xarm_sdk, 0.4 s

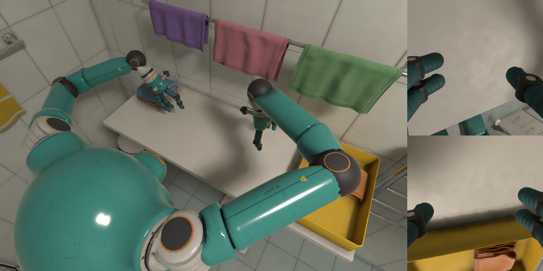R 522 -208 991, 18 -18 -97, 98 6 17, 81, tips 0 -50 146, 12 49 147, -12 48 147. L 462 175 976, 14 -54 -83, 5 -83 55, 60, tips 0 39 146, 12 -38 147, -12 -38 147. Base. Camera -16 -336 1667, 48 37 -79, 58 -81 -2
right.set_servo_cartesian([521.9, -207.5, 991.2, 169.9, 10.8, 91.4])
right.set_gripper_position(546)
right.move_thumb(0.0, -49.7, 145.8)
right.move_index(11.5, 48.6, 147.2)
right.move_middle(-11.5, 48.2, 146.9)
left.set_servo_cartesian([461.8, 175.3, 975.9, 146.4, -5.4, 6.9])
left.set_gripper_position(403)
left.move_thumb(0.0, 39.1, 145.7)
left.move_index(11.5, -37.8, 146.7)
left.move_middle(-11.5, -37.7, 147.0)
base.move(0.0, 0.0, 0.0)

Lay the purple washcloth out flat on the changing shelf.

right.set_servo_cartesian([521.9, -206.9, 991.1, 170.0, 10.8, 91.4])
right.set_gripper_position(547)
right.move_thumb(0.0, -50.0, 145.8)
right.move_index(11.5, 49.0, 147.2)
right.move_middle(-11.5, 48.5, 146.9)
left.set_servo_cartesian([462.0, 175.8, 975.6, 146.4, -5.3, 6.9])
left.set_gripper_position(406)
left.move_thumb(0.0, 39.5, 145.7)
left.move_index(11.5, -37.3, 146.7)
left.move_middle(-11.5, -38.1, 147.0)
base.move(-3.5, 63.2, 0.0)
